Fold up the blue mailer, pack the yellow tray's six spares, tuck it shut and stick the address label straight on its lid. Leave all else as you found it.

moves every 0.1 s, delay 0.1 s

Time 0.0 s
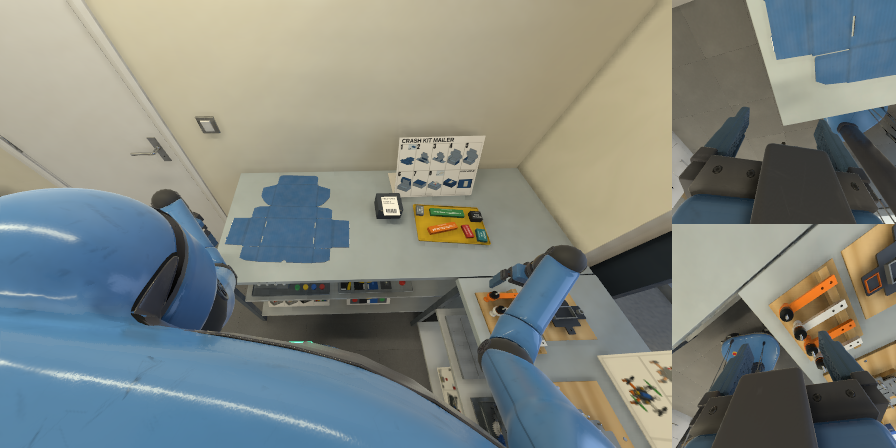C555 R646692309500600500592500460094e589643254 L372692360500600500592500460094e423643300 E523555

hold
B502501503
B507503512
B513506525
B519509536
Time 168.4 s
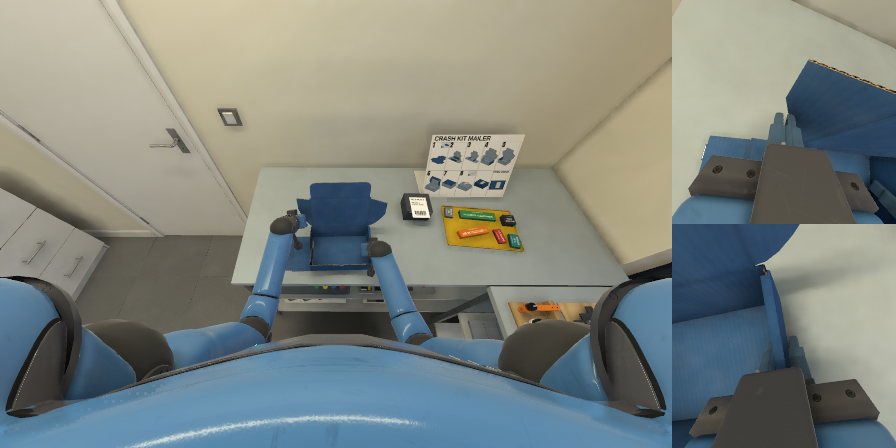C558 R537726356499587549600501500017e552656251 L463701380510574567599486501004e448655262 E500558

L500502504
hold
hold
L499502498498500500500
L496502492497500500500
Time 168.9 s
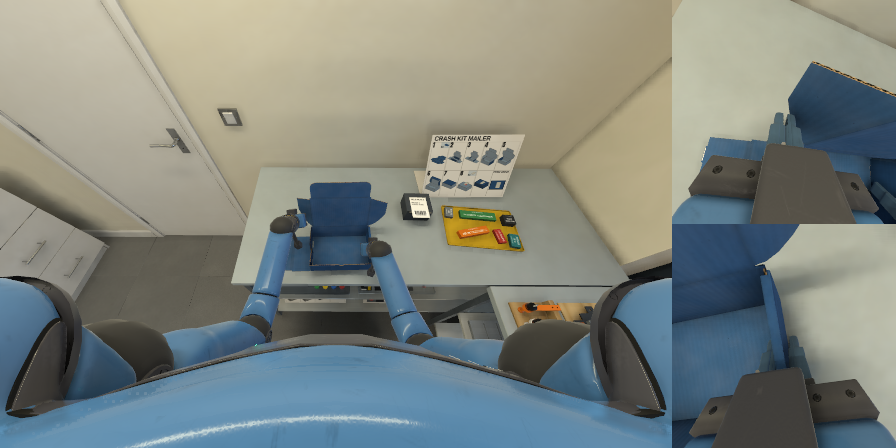C558 R537726356499587549600501500017e552656252 L463702380510574567599486501004e448655262 E500558

L492503483495501500500
L489504476492501501517
L486506473488501501500
L484508474485502501539
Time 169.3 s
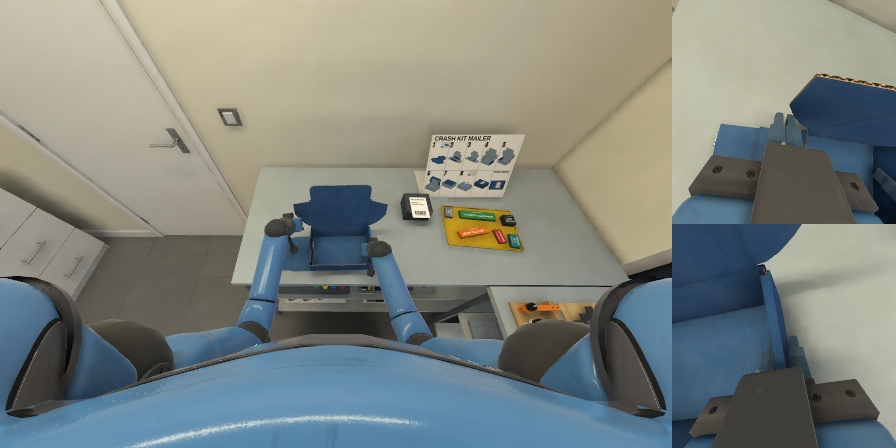C558 R537726356499587549600501500017e552656252 L459702371510580559599487502004e447656257 E500558

L482511477484502501500
L481513480483502502540
L482515482483502502531
L483517483483502502532
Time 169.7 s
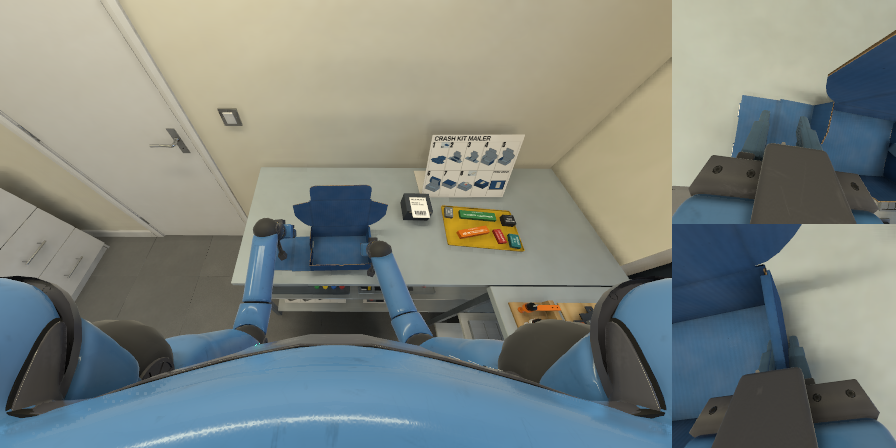C558 R537726356499587549600501501017e552656251 L450707360509592539599489501054e446655259 E500558

L485522484483501502500
L488526487483501502514
L491529489484502502500
L493529491485502501504
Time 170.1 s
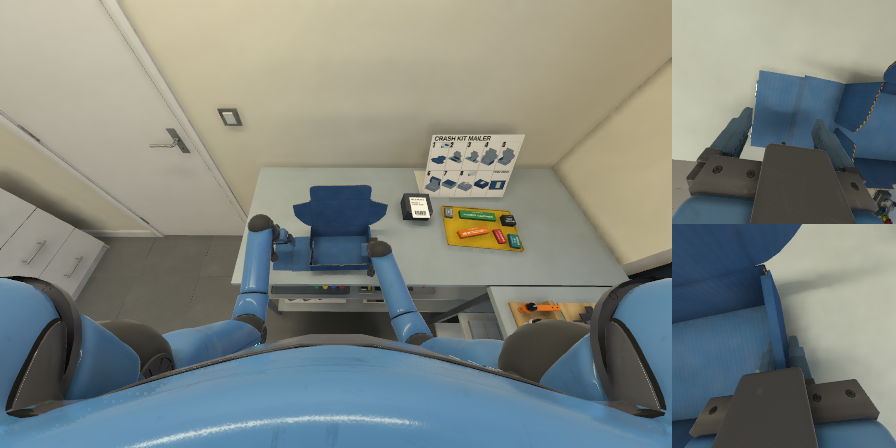C558 R537726356499587549600501501017e552656251 L444717353508599515600492501090e445654266 E500558

L495523494489501501500
L497514497493500501500
L499507500
hold
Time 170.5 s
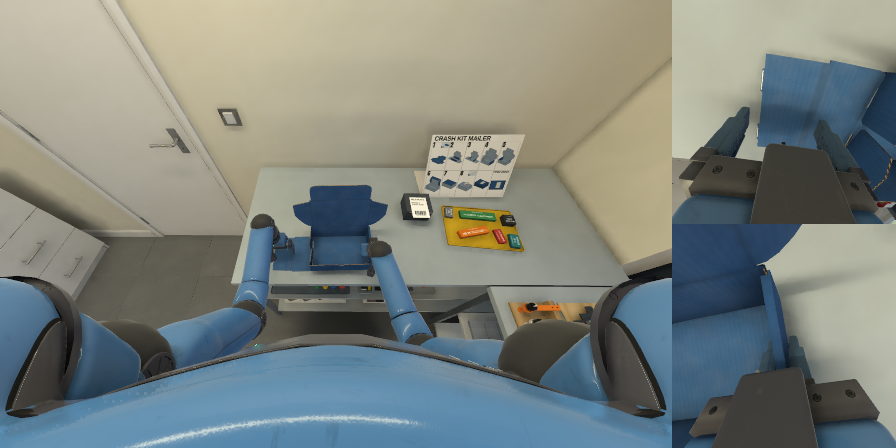C558 R537726356499587549600501501017e552656251 L442725350506600500600494501094e444652272 E500558

L501501502
hold
hold
L502503502
L503506502
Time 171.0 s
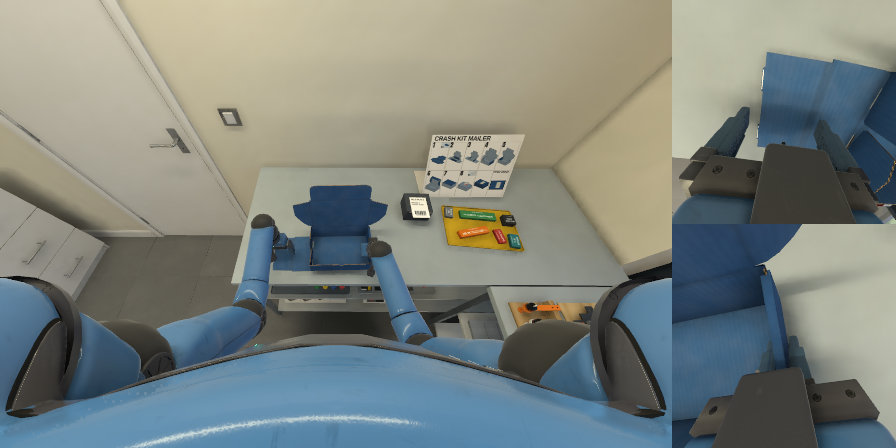C558 R537726356499587549600501501017e552656251 L442725350506600500600494501094e444652272 E500558

L503509502
L504511502
L504509502
L503507501
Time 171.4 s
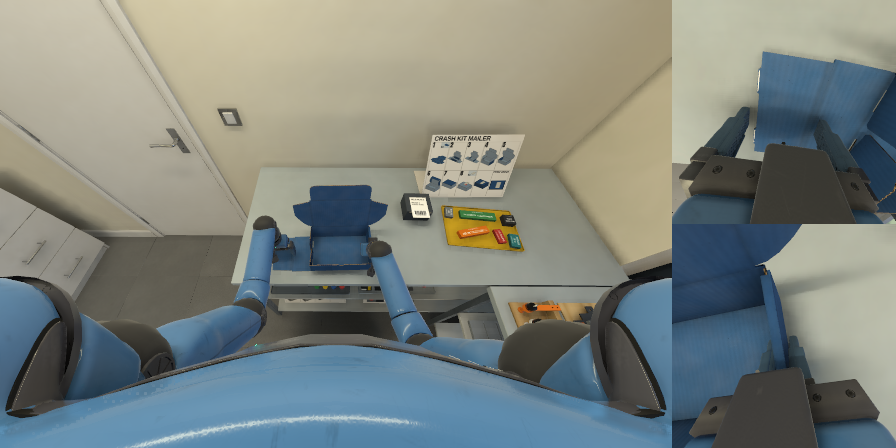C558 R537726356499587549600501501017e552656251 L443729350506600500600494501094e445652273 E500558

L502505501
L503505501
L505504501
L507504501
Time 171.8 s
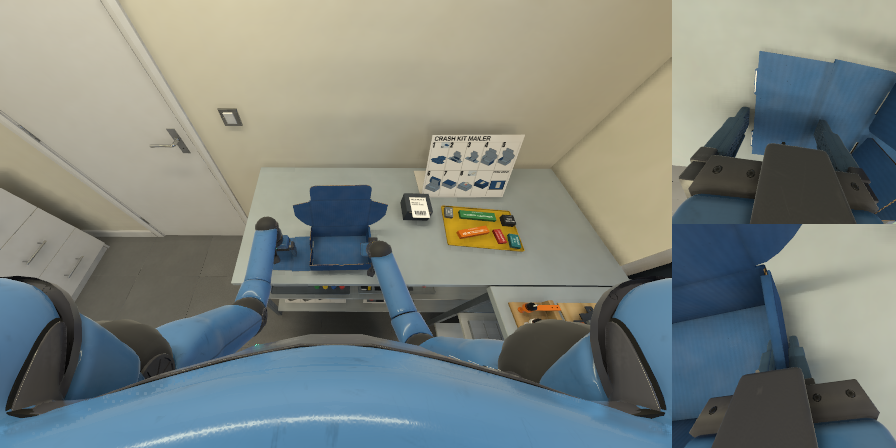C558 R537726356499587549600501501017e552656252 L444729350505600500600495501094e445652273 E500558

L508504501
L508504501
L507504501
L506504501
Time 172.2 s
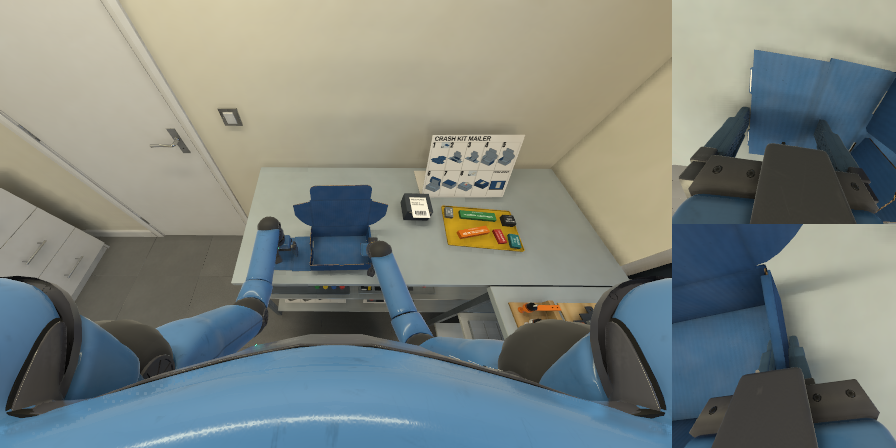C558 R537726356499587549600501501017e553656252 L446730350504600500600496501094e446652273 E500558

hold
hold
L506502501
L506500501
L506497501
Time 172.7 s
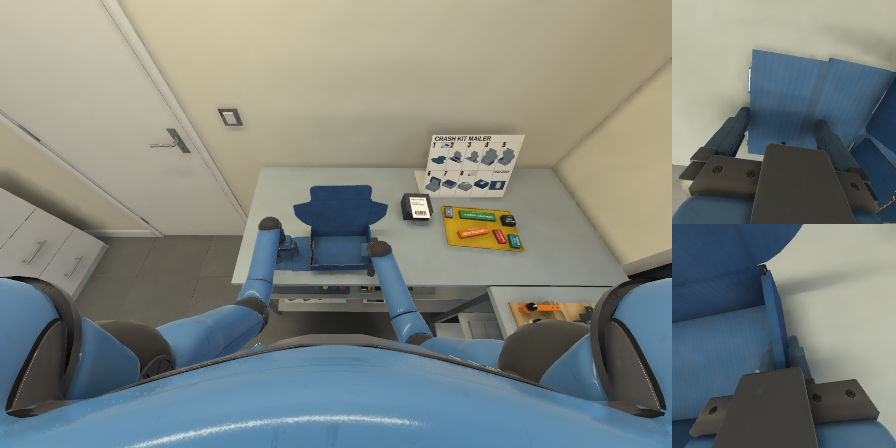C558 R537726356499587549600501501017e553656251 L446730350504600500600496501094e446652273 E500558

L506493501
L507491501
L508491501499500497500
L508491501499500496500
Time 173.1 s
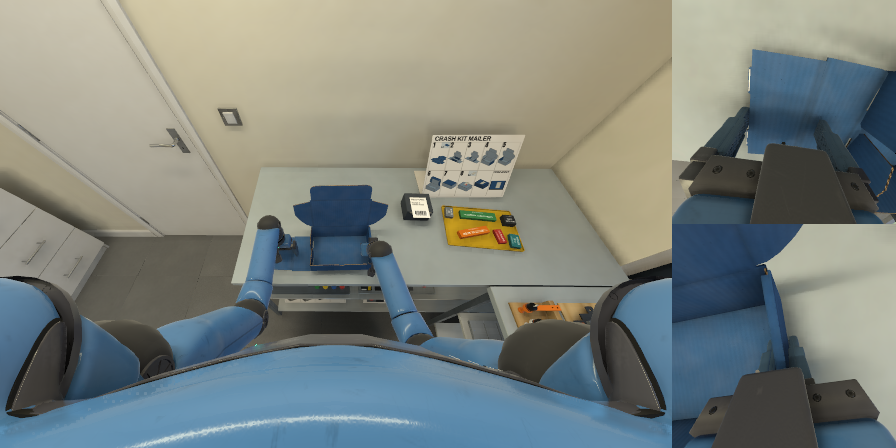C558 R537726356499587549600501501017e553656251 L446726350505600500600495501094e446652272 E500558

L508491501500500495500
L508492502500500495500
L509492502500500494500
L509492502500500493500
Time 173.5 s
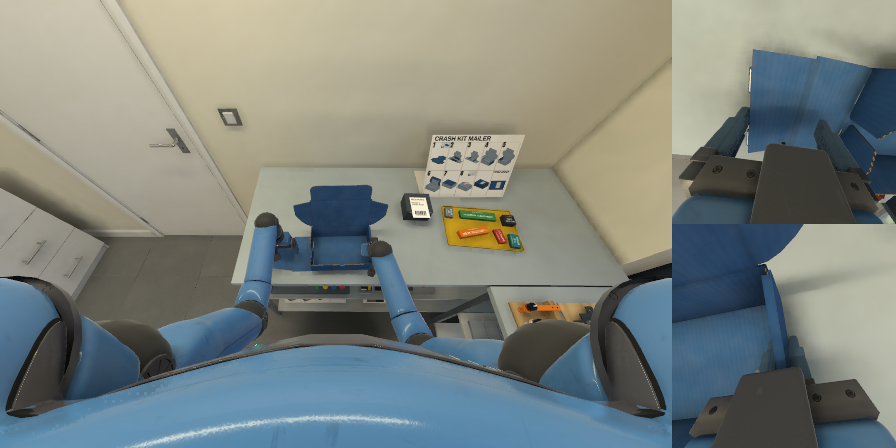C558 R537726356499587549600501501017e553656252 L447722350509600500600491502094e445652271 E500558

L509491502499500491500
L510492502499500489500
L510492501500500488500
L510492501500500487500
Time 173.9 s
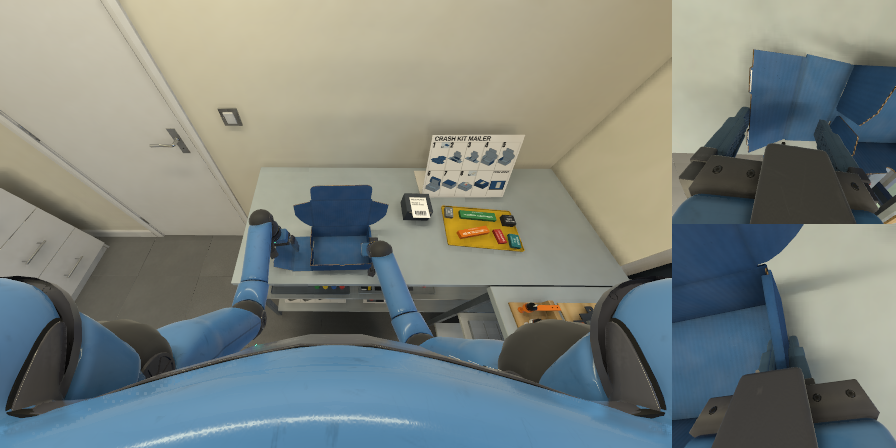C558 R537726356499587549600501501017e553656252 L449717350520598500598480502094e444652271 E500558

L510492501500501486500
L511492501500500486500
L512492502500500487500
L513493501500500487500
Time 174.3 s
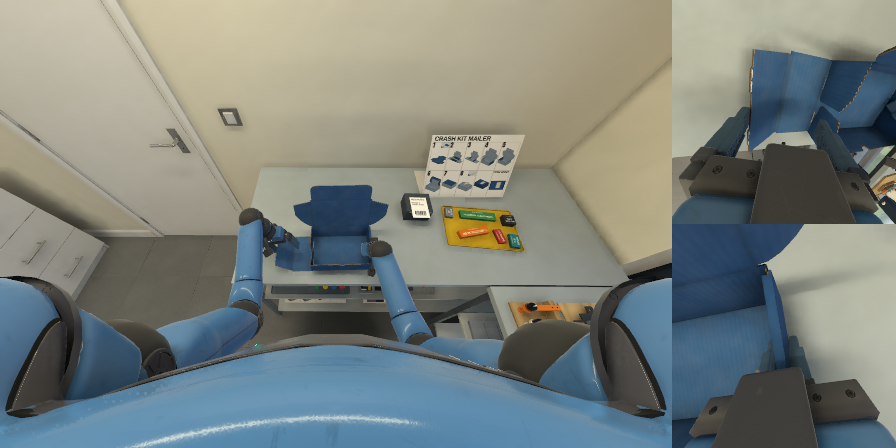C558 R537726356499587549600501501017e553656252 L451712350536593501593464502094e442652271 E500558

L513494501500500488500
L513495502499501489500
L513496502499501490500
L514497502500500491500
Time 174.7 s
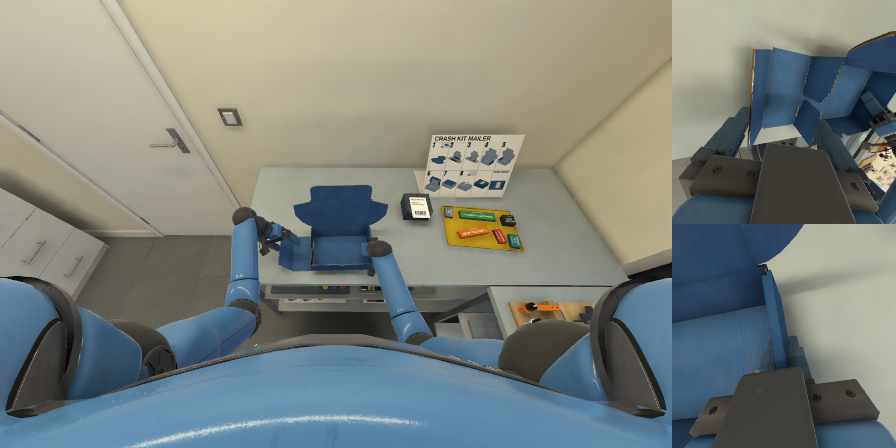C558 R537726356499587549600501501017e553656252 L454707350549587501587451501094e441652272 E500558

L513499501500500492500
L511501501500500493500
L508503501
L506504501
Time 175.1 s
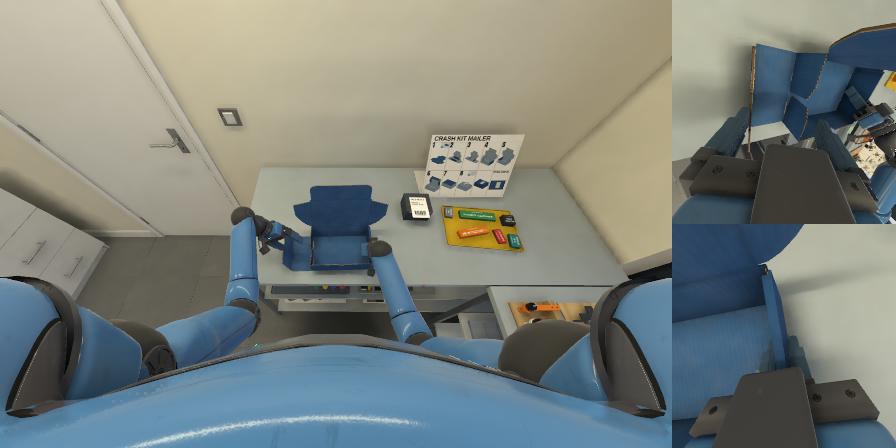C558 R537726356499587549600501501017e552656252 L457705350555583501583445501094e441652272 E500558

hold
hold
hold
L501505501500500497500
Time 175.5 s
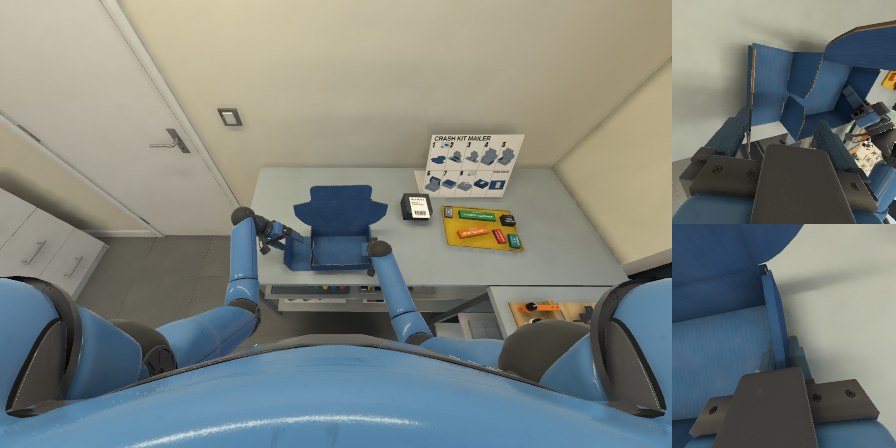C558 R537726356499587549600501501017e552656252 L458705350556583501583444501094e441652272 E500558

L498504502501499496495
L493503502502498495500
L489502502503498494485
L486502502503498494500
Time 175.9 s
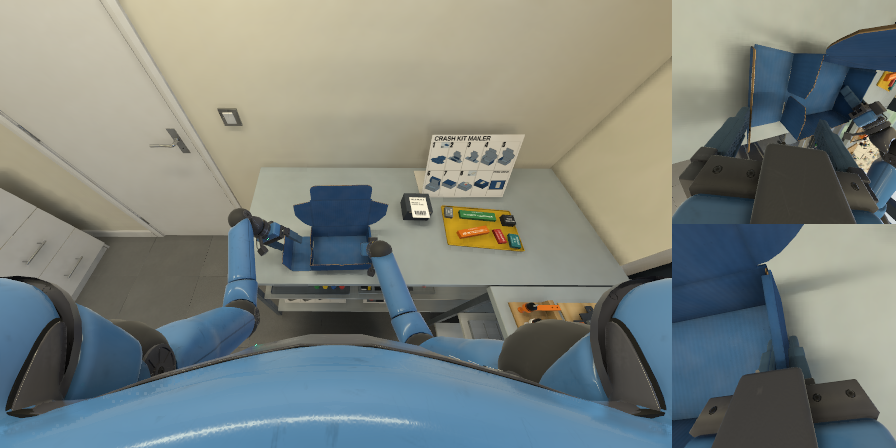C558 R537726356499587549600501501017e552656252 L455705350559580504580441501094e439652271 E500558

L484502502503497494476
L483503503504496494500
L483504503504496495490
L484505503503497495500
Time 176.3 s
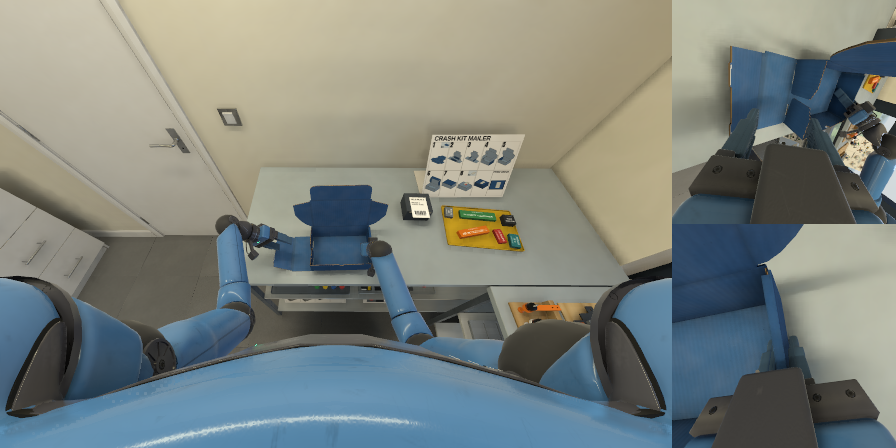C558 R537726356499587549600501501017e552656251 L448706350566574511575433502062e436652270 E500558

L485505503503497495485
L485506503504496496500
L484507503504496496483
L485508503503496495500
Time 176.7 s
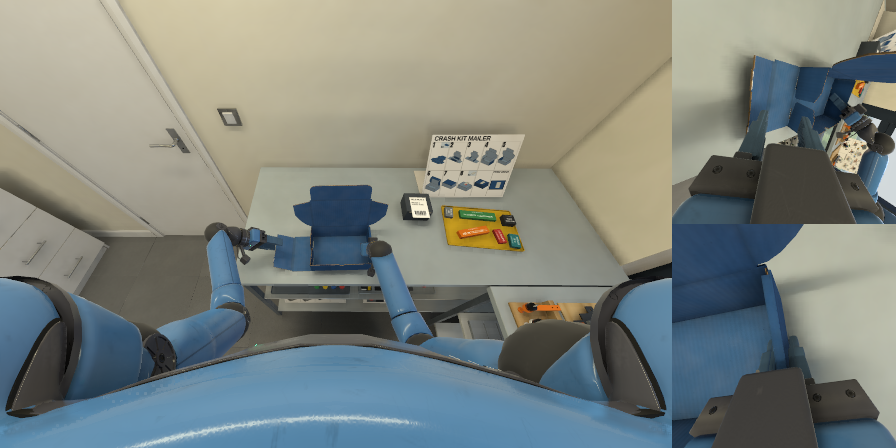C558 R537726356499587549600501501017e552656251 L441708351571568519569428501037e433652270 E500558

L486509503503496496483
L486511503504496496500
L487511502504496496493
L487512502503495496500
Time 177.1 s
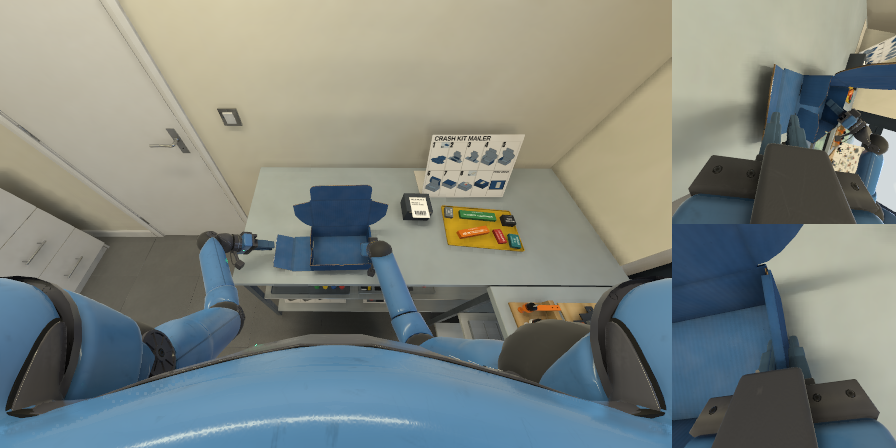C558 R537726356499587549600501501017e552656251 L434712351574562527564423501006e430651271 E500558

L488512502503495496500
L490514503504495497500
L493515503504495497500
L500516503503495498500
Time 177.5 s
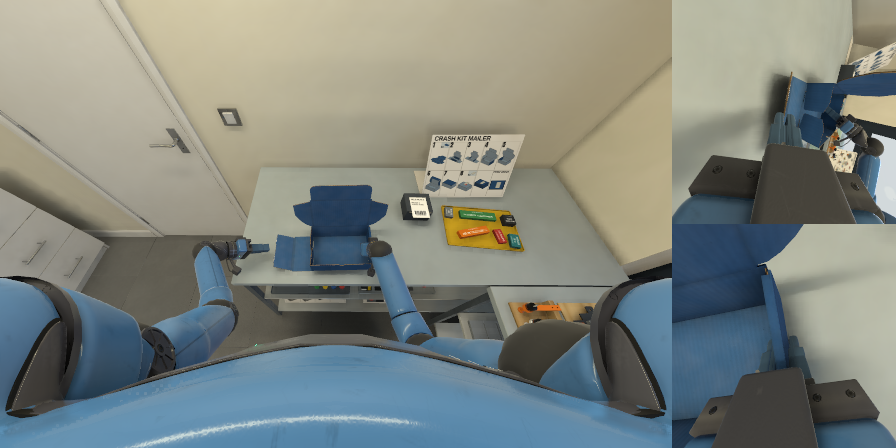C558 R537726356499587549600501501017e552656251 L429717351575555536559419501003e426650272 E500558

L506516504502496499500
L512514503501498500500
L515510503501499500500
L517508502
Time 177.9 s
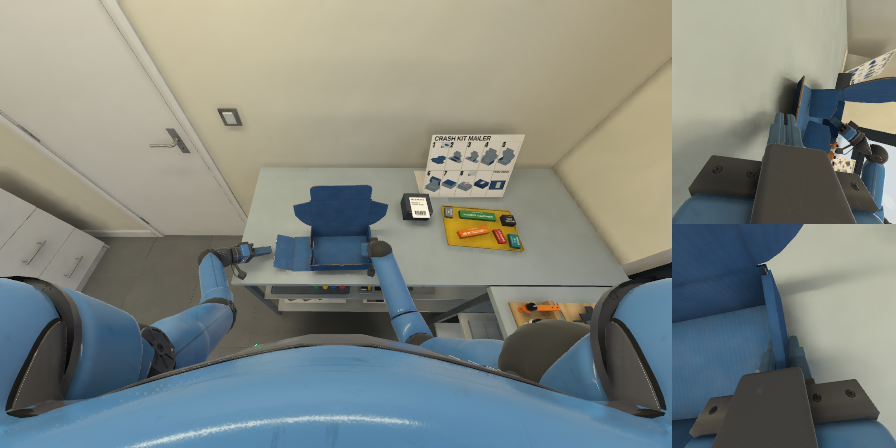C558 R537726356499587549600501501017e552656251 L432723352574552541557418501003e427650272 E500558

L517507502
L517506502
L516505502
L511504501
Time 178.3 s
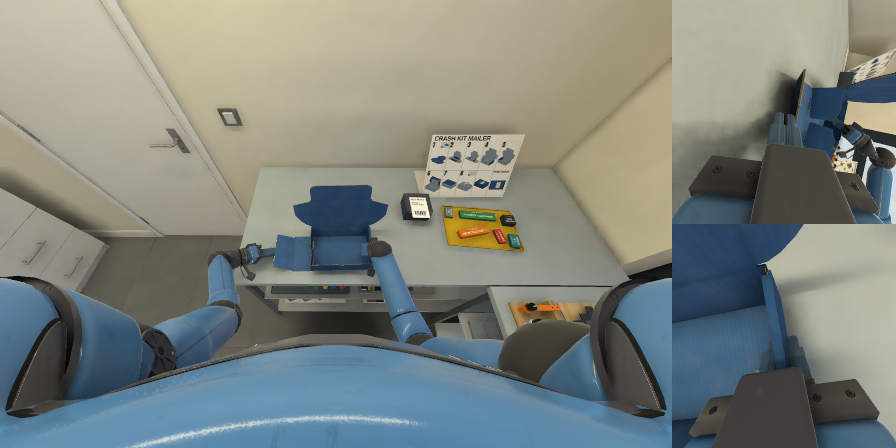C558 R537726356499587549600501501017e552656251 L439725352574552542557418501003e430651270 E500558

L510506501
hold
hold
L508505501499500499500
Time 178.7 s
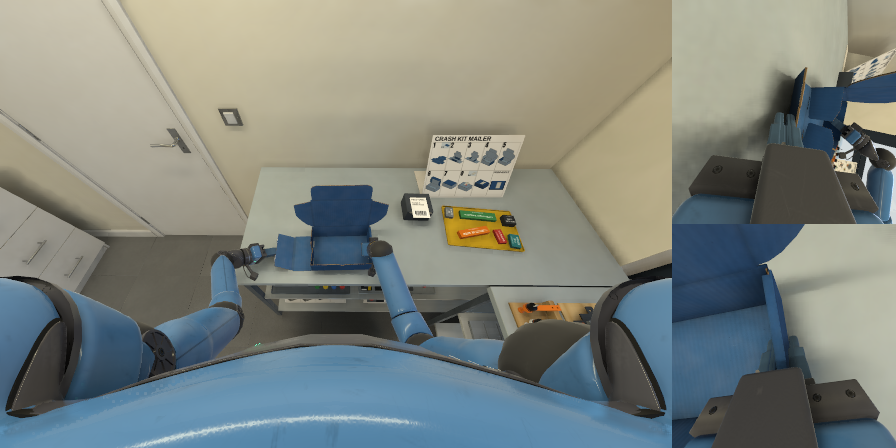C558 R538726356499587549600501501017e553656252 L441725353575552542557418500003e431651271 E500558

L507503501499500498506
L507500501500500496500
L508496501500500495520
L511493502500500496500
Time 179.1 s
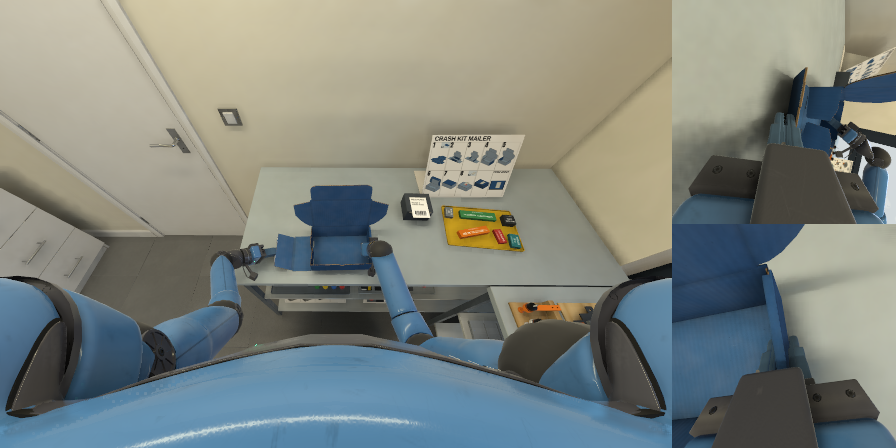C558 R537726356499587549600501501017e553656251 L441724352577549542553415501003e430651271 E500558

L514492502500500497535
L513492502
L512492502500500499519
L512493502
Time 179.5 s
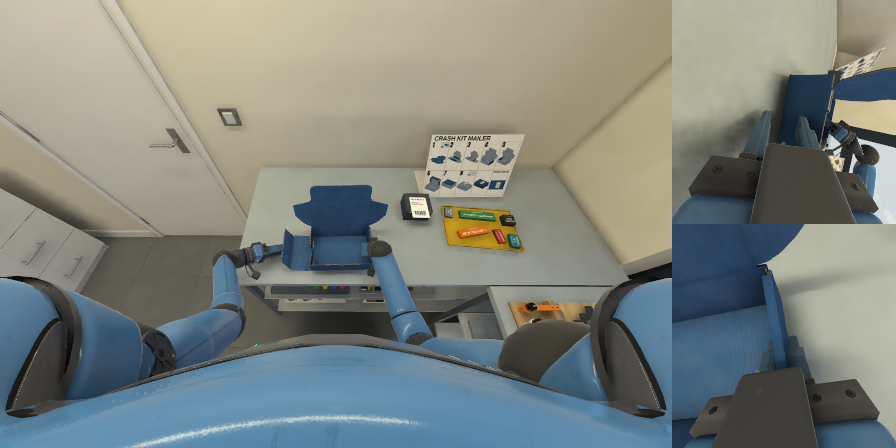C558 R537726356499587549600501501017e552656252 L446720352578546542550414501045e433652268 E500558

L511493502500500500507
L511493502
L512492502
L513493502500501500500
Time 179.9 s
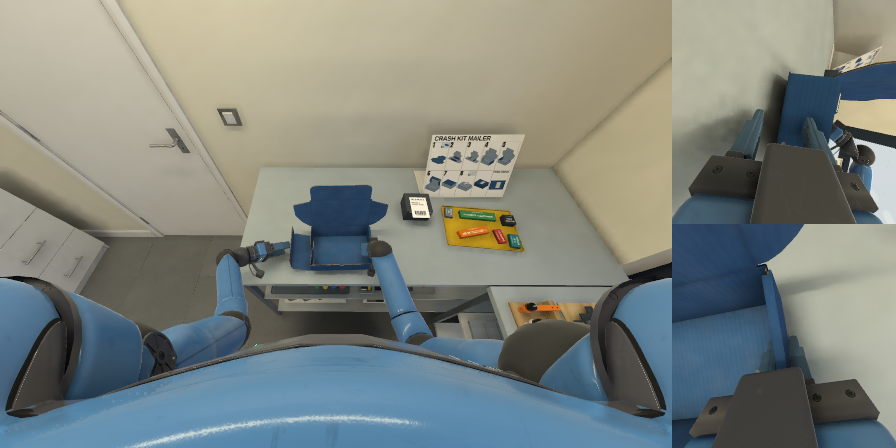C558 R537726356499587549600501501017e552656251 L450717352578546542550413501056e437654264 E500558

L512494502
L512494502499502500500
L512494502
L513495502499502500500
